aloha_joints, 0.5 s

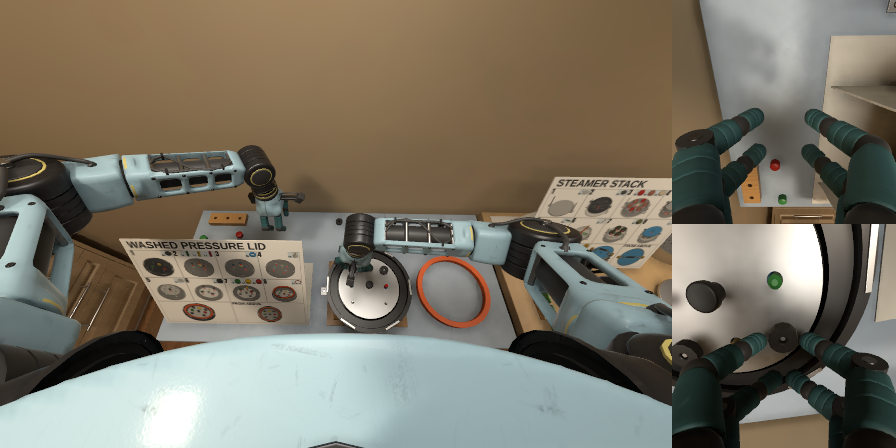R joints 51 29 -92 107 46 -82 5, 352 -53 93, 8 -1 -100, 21 98 1, 27, tips 19 -22 131, 19 21 131, -19 9 127, -19 -9 127. L joints 81 42 -107 98 79 -69 58, 459 171 156, 0 0 -100, -100 3 0, 34, tips 18 25 131, 19 -25 131, -19 -25 131, -19 25 131. Torso joints 907. Base. Head 0 60. Camera 120 1 730, 49 0 -87, 0 -100 0
[1.415, 0.727, -1.860, 1.712, 1.384, -1.203, 1.008, 0.31, 0.018, 0.025, 0.131, 0.019, -0.025, 0.131, -0.019, -0.025, 0.131, -0.019, 0.025, 0.131, 0.892, 0.500, -1.599, 1.871, 0.804, -1.426, 0.088, 0.24, 0.019, -0.022, 0.131, 0.019, 0.021, 0.131, -0.019, 0.009, 0.127, -0.019, -0.009, 0.127, 0.907, 0.000, 0.000, 0.000, -0.001, 1.052]

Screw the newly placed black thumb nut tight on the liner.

[1.415, 0.727, -1.860, 1.713, 1.384, -1.203, 1.009, 0.30, 0.018, 0.026, 0.131, 0.019, -0.025, 0.131, -0.019, -0.024, 0.131, -0.019, 0.025, 0.131, 1.097, 0.476, -1.809, 1.871, 0.974, -1.216, -1.094, 0.27, 0.019, -0.023, 0.132, 0.019, 0.023, 0.131, -0.019, 0.023, 0.131, -0.019, -0.022, 0.131, 0.907, 0.000, 0.000, 0.000, 0.000, 1.052]
